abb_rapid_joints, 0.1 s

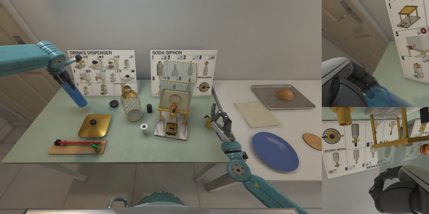R joints -10 40 -28 119 -98 -40 -5, 450 -279 990, 72 -43 55, 64 71 -28, 0, tips 33 78 94, 29 110 121, 5 40 64. L joints 106 43 -122 60 70 -65 88, 630 481 965, 0 0 -100, -50 -87 0, 48, tips 15 -11 125, 22 -75 125, 4 -75 125. Torso joints 319. Base. Head 0 50. Camera 141 -1 1370, 64 0 -77, 0 -100 0
T_ROB_R: MoveAbsJ [-9.5,40.0,-28.1,119.4,-98.1,-40.4,-5.4], vmax, fine, tool0;
T_ROB_R: g_MoveTo 0.0;
T_ROB_R: Set_thumb [32.9,78.2,94.2];
T_ROB_R: Set_index [28.6,109.7,121.2];
T_ROB_R: Set_middle [5.1,39.8,64.0];
T_ROB_L: MoveAbsJ [105.6,43.1,-121.9,60.2,70.1,-64.7,87.5], vmax, fine, tool0;
T_ROB_L: g_MoveTo 48.5;
T_ROB_L: Set_thumb [15.3,-11.4,124.5];
T_ROB_L: Set_index [21.8,-74.7,125.4];
T_ROB_L: Set_middle [3.7,-74.9,125.2];
Set_torso [319.4];
Set_base [0.0,0.0,0.0];
Set_head [0.0,50.1];

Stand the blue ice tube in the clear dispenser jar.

T_ROB_R: MoveAbsJ [-9.6,39.8,-28.2,119.7,-98.1,-40.5,-5.8], vmax, fine, tool0;
T_ROB_R: Set_thumb [32.9,78.1,94.1];
T_ROB_R: Set_index [28.9,109.9,121.0];
T_ROB_R: Set_middle [5.0,39.9,63.9];
T_ROB_L: MoveAbsJ [105.7,43.4,-121.9,60.5,70.1,-64.5,87.5], vmax, fine, tool0;
T_ROB_L: g_MoveTo 33.5;
T_ROB_L: Set_thumb [16.2,-32.3,121.5];
T_ROB_L: Set_index [21.0,-60.4,122.4];
T_ROB_L: Set_middle [4.1,-66.7,123.0];
Set_base [19.6,-30.6,0.0];
